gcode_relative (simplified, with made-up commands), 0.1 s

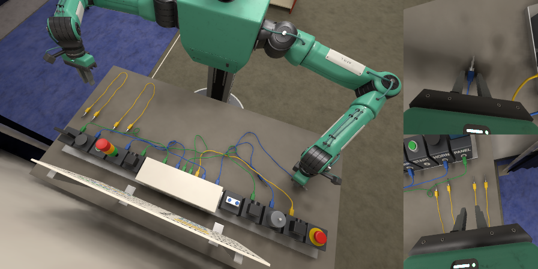R 471 -444 191, 25 1 -97, 0 -100 -1, 21. L 497 542 18, 12 23 -97, 90 -44 0, 28. Base. Camera 784 187 819, -38 -13 -91, -37 93 2

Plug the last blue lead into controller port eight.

T2 G91 G1 X-0.5 Y0.1 Z-0.3 A0.0 B0.0 C0.0 S0.0
